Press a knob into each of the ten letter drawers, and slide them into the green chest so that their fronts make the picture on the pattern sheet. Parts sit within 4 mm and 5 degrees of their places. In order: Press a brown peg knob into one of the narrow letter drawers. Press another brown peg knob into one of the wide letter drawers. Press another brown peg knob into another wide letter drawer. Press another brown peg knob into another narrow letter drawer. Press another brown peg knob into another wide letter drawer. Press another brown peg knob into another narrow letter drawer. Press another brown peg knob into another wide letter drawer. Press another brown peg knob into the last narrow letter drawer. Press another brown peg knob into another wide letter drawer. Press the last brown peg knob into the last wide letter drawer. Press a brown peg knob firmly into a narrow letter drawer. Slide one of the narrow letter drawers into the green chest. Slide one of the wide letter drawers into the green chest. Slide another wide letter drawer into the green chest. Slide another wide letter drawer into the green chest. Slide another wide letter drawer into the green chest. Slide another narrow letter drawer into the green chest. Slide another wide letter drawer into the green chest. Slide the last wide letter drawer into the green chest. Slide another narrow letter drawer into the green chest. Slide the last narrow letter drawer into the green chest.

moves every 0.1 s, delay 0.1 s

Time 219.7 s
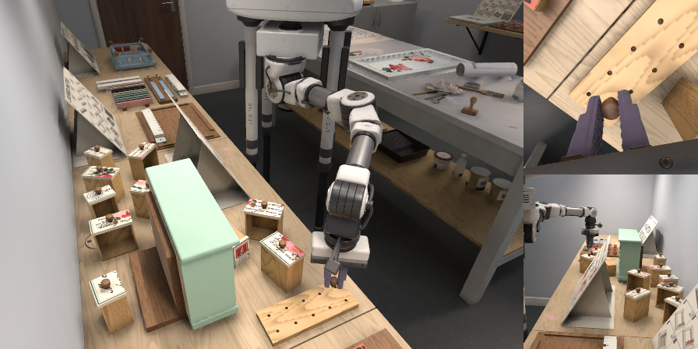C533 R541658380500600499401501516016e566592466

R501521498
R501516499
R500511500
R500506500
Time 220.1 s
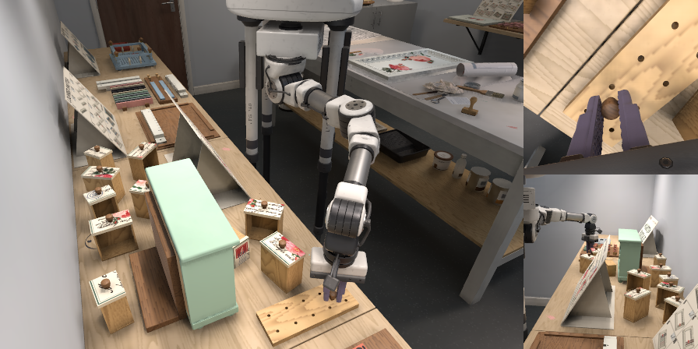C533 R541666379500600498401500516016e566597466

R499503500
hold
hold
hold
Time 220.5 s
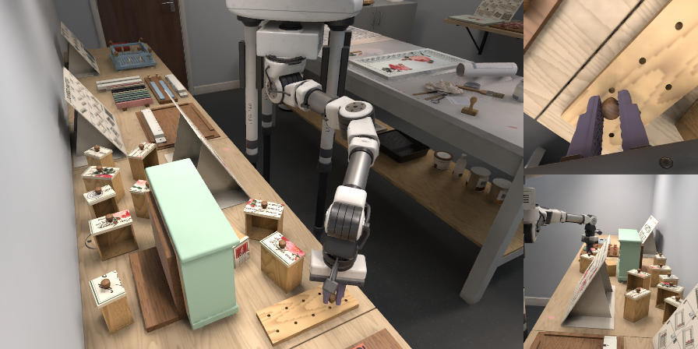C533 R541668379500600498401501516016e566598466

R499501499
R499503497
R499505497
R499506499
R499505500
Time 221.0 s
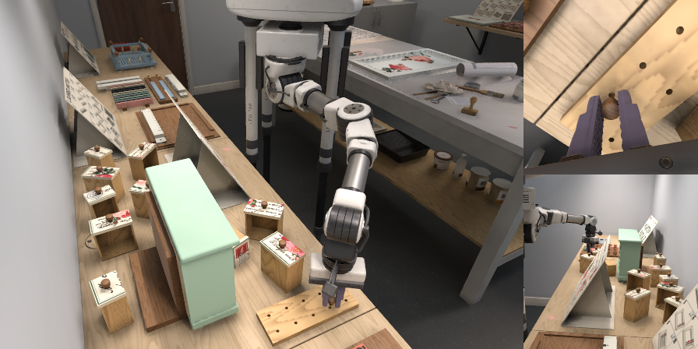C533 R541670378500600498401500516016e564599465

R500504500
R500503500
R500504500
R500503500
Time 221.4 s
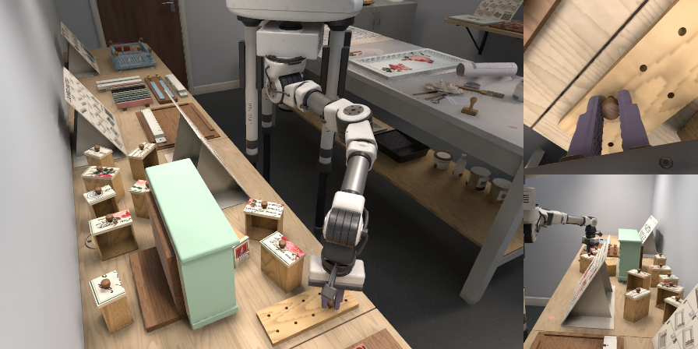C533 R541671378500600498401500516016e564600465

R500503500
R500502500
R500502500
hold
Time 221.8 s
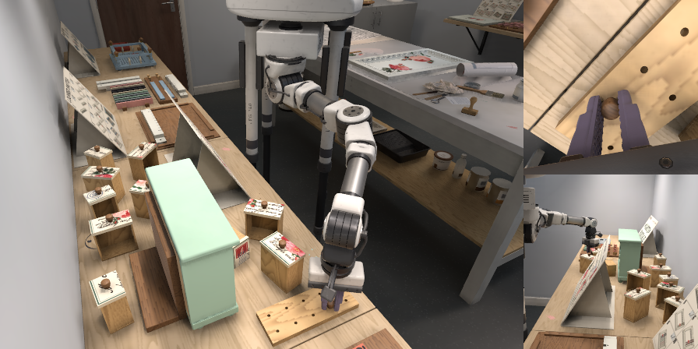C533 R541673378500600498401501516016e564601465

R500501500
hold
hold
R500500500500500500515
R500500500500500500512
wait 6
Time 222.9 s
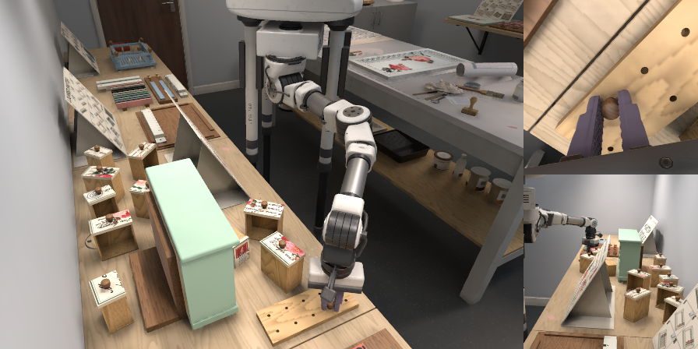C533 R541673378500600498401501516019e564601465

R500499500
R501497501
R502493501500500500507
R501486500
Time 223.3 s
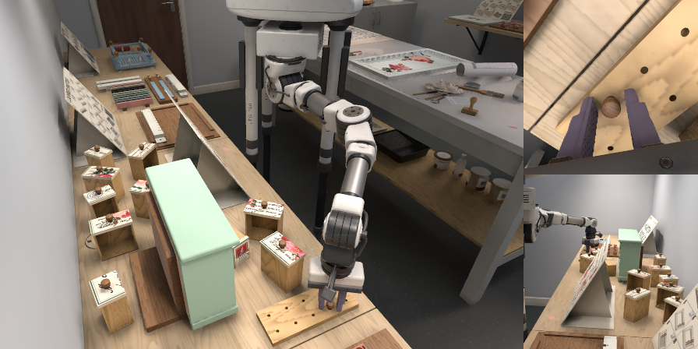C533 R541672378500600498401501516028e564601465

R499479500501499500512
R497470502502496500500
R495462503503491501506
R493455505504487502500
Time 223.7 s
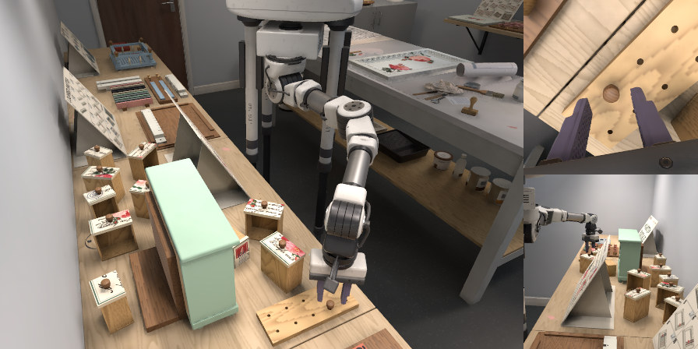C533 R541664378500600500401500513040e564596465

R492453508506484502506
R487458513506482502500
R480466518506482502505
R474475524507482502500
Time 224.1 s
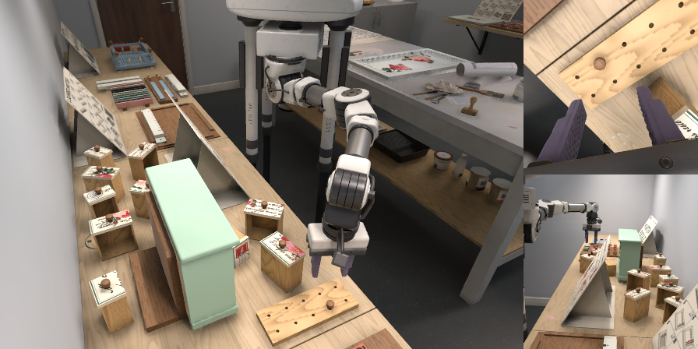C533 R537646382497600506400498492052e562588465

R469482529507482502506
R464489532507481502500
R460493534507481502505
R458496533507481502500
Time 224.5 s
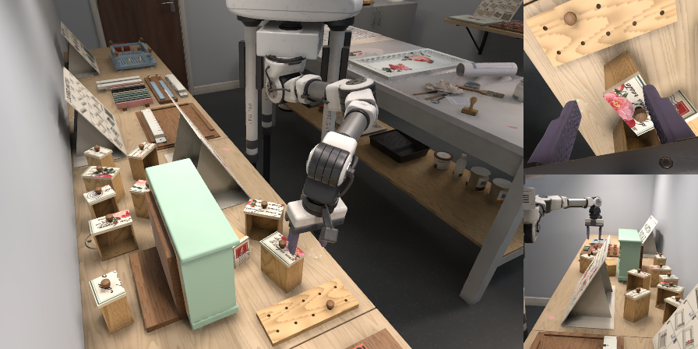C533 R527638391493599512405497469063e565582468

R457500532506482502503
R457508529506484503500
R459515526505486503500
R464522520504489502500
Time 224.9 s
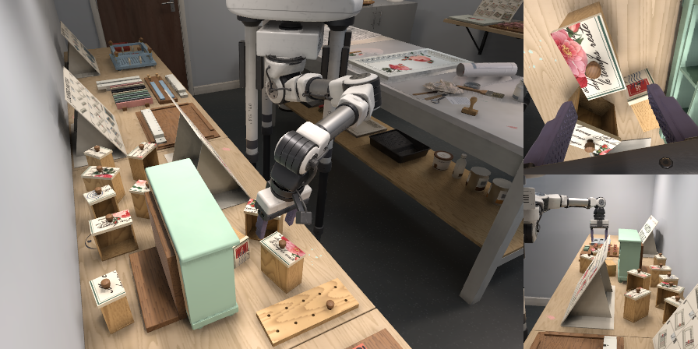C533 R510637405486597518416499445071e568580470

R471526514503492501500
R477526509502495501500
R482523507502496501504
R487518505
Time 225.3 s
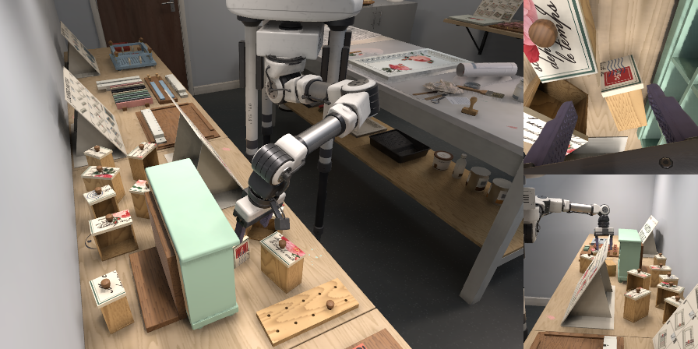C533 R495648413481596521426500433071e566584468

R491513503500498500500
R494508501
R497505501500499500497
hold
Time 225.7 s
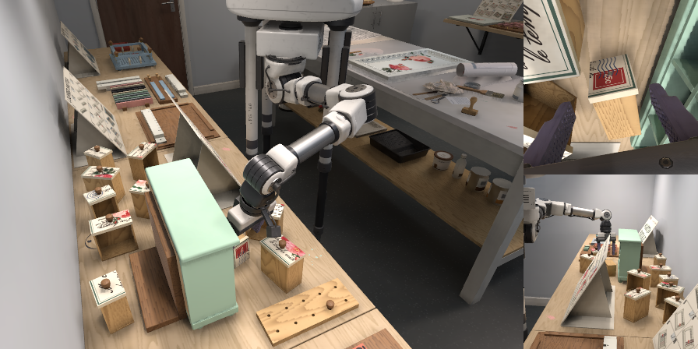C533 R491653414480596521428501431075e565587467

hold
R500500500500500500507
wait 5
R499502501
R498505502500500500503
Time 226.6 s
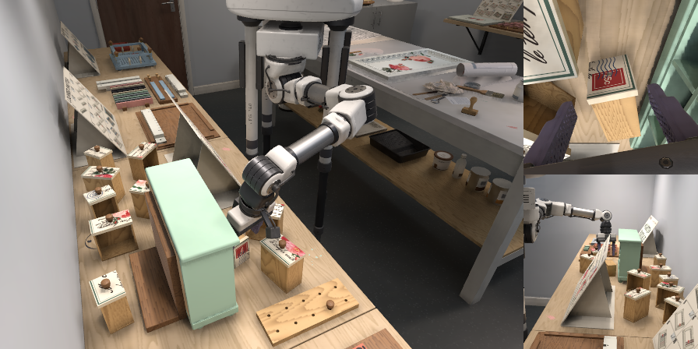C533 R490654415480596521428501430072e565587466

R498509503
R498512503500501500496
R498514504
R497514504500500500492
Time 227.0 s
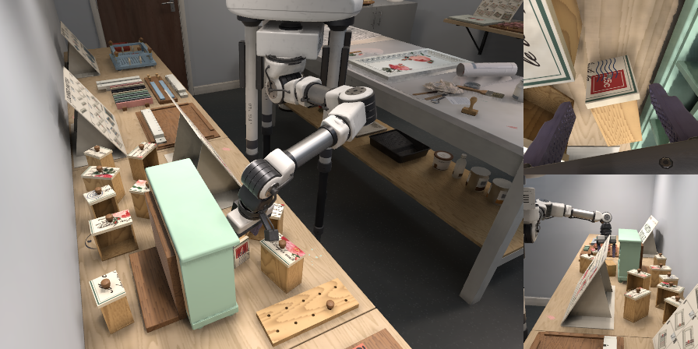C533 R490657416480596521428501431075e565589466

R496513504
R496512503500500500491
R497511503
R499508502
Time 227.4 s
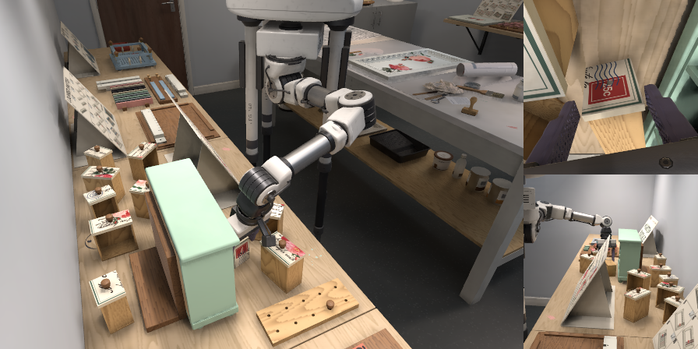C533 R488663417480596522428501431066e565591466

R499505501
hold
R499501500
R500500500500500500460
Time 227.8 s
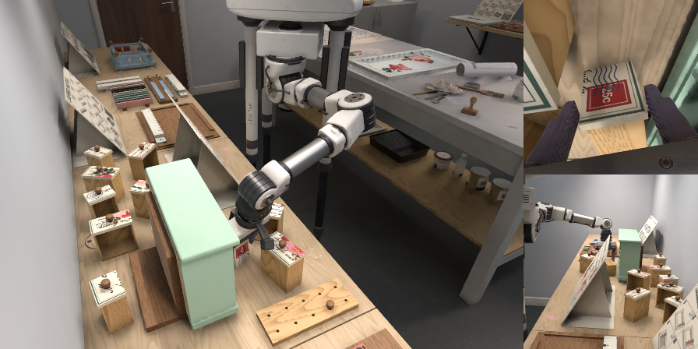C533 R488665418480596522428501431066e565592465

R500500500500500500460
R500500500500500500460
hold
R500500500500500500490
R500500500500500500490
